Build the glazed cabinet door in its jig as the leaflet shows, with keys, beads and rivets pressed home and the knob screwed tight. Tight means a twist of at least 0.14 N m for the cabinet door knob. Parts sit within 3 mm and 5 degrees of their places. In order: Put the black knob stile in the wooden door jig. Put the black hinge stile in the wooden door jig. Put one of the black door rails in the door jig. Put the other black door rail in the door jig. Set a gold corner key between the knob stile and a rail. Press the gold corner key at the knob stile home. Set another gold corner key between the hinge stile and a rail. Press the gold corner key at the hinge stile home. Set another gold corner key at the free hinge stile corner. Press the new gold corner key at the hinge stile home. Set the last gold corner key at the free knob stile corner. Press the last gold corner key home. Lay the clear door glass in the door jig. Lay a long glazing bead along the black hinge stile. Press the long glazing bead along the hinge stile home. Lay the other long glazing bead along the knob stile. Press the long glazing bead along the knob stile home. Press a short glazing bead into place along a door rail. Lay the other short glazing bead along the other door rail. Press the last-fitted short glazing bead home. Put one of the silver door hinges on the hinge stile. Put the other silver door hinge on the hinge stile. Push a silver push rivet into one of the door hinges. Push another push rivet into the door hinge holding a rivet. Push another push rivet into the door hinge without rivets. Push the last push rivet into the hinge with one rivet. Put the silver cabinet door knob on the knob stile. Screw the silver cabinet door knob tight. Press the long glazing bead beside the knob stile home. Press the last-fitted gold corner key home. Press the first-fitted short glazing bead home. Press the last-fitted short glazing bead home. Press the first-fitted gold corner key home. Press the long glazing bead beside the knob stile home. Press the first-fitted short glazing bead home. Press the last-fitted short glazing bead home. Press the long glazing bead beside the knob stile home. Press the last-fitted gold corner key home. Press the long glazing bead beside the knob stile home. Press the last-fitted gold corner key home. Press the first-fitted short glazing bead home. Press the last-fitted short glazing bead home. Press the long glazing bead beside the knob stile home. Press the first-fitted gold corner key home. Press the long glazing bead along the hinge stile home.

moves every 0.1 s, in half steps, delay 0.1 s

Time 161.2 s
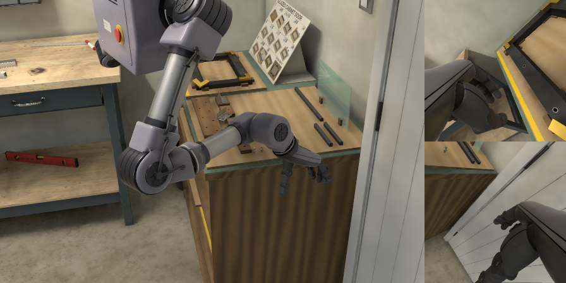C530 R550686514504600491584502554096t515488623i526605624m505606625r484606622l460602603e458636464 L460682727484599507519510402027t515474625i522433625m505432625r489460566l473463560e406637649

L520506482505540506500
L520506482505540506500
L520506484504540504500
L520508484504540504500
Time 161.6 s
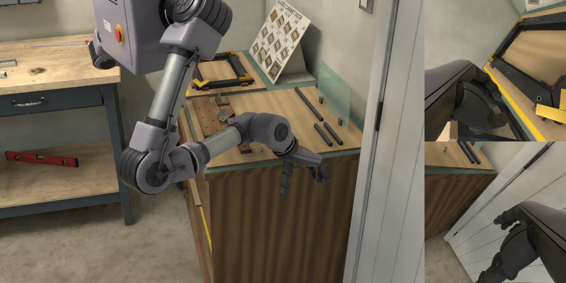C530 R550686514504600491584502554096t515488623i526605624m505606625r484606622l460602603e458636464 L464683724483597514490513401027t515474625i522433625m505432625r489460566l473463560e402637646

L520508484504540504500
L520508482504540504500
L518508484506540503500
L518508482506540503500
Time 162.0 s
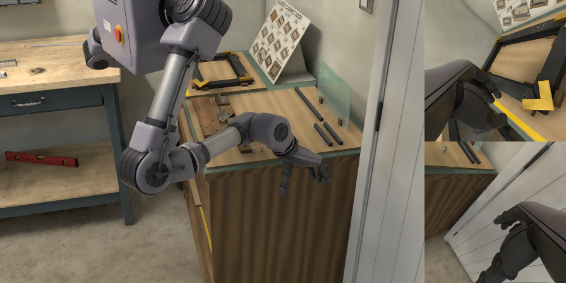C530 R550686514504600491584502554096t515488623i526605624m505606625r484606622l460602603e458636464 L468684721485596522463515408027t515474625i522433625m505432625r489460566l473463560e397636644

L518510482506538501500
L518510484506540501500
L518512484506540501500
L516516484506538501500
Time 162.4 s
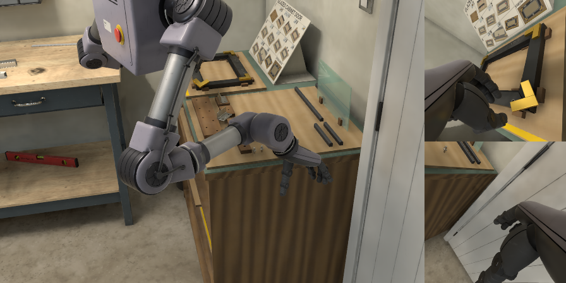C530 R550686514504600491584502554096t515488623i526605624m505606625r484606622l460602603e458636464 L472686717490595531438518424027t515474625i522433625m505432625r489460566l473463560e393634642

L513522489504528500500
L507526493502518500500
L504518498
hold
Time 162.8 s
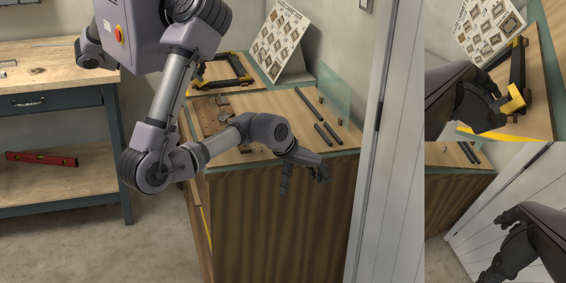C530 R550686514504600491584502554096t515488623i526605624m505606625r484606622l460602603e458636464 L475690715496594535423519439027t515474625i522433625m505432625r489460566l473463560e391634640

hold
hold
L498512502508502501500
L498524504515502504500t500497500i500502500m500502500
